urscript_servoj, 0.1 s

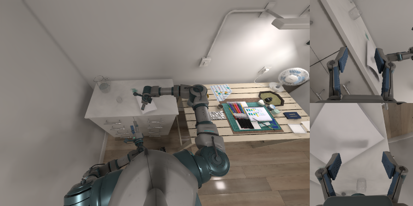R joints 88 26 -103 91 -98 64 9, 535 -51 924, 15 16 -98, -85 53 -4, 81. L joints 15 26 -79 116 -66 -88 -37, 390 74 897, 99 13 -8, 15 -55 82, 55. Torso joints 412. Base. Head -15 58. Camera 63 -18 1701, 51 -14 -85, -26 -97 0
servoj([1.5379, 0.4456, -1.7931, 1.5842, -1.7023, 1.1188, 0.1645]) # right
rq_move(40) # right
servoj([0.2618, 0.4538, -1.3703, 2.0252, -1.1585, -1.5377, -0.6522]) # left
rq_move(108) # left
set_torso([0.412])
set_base([0.000, 0.000, 0.0000])
set_head([-0.2617, 1.0106])

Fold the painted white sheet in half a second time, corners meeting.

servoj([1.5393, 0.4768, -1.8021, 1.6517, -1.7868, 1.0968, 0.3766]) # right
rq_move(50) # right
set_head([-0.2588, 1.0115])
